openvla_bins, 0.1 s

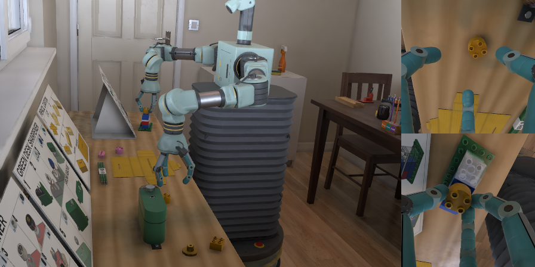R -248 -116 2076, -10 94 32, 99 9 6, 20, tips 0 -35 147, 8 5 147, -8 4 146. L -93 138 1330, -7 96 28, -60 18 -78, 76, tips 0 47 147, 39 -23 146, -40 -23 147. Base. Camera 598, 7 -95 -29

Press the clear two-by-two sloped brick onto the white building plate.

128 130 128 128 128 128 8 128 135 124 122 125 122 133 125 125 128 128 128 128 128 128 138 128 128 128 128 128 128 128 128 128 128 128 128
